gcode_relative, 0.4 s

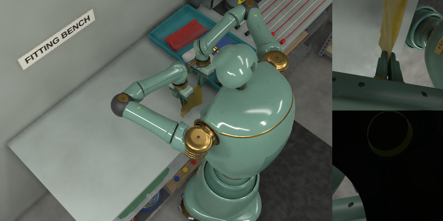R 354 -89 950, -21 19 -96, 98 -1 -21, 4. L 353 32 933, -20 -3 -98, -98 1 20, 4. Base. Camera -161 704 2330, 34 -36 -87, -72 -69 1

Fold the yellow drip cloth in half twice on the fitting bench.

T1 G91 G1 X-0.7 Y0.3 Z-7.3 A0.1 B2.6 C0.1 S6.5
T2 G91 G1 X-0.5 Y0.0 Z-7.0 A-0.2 B3.0 C0.0 S6.1
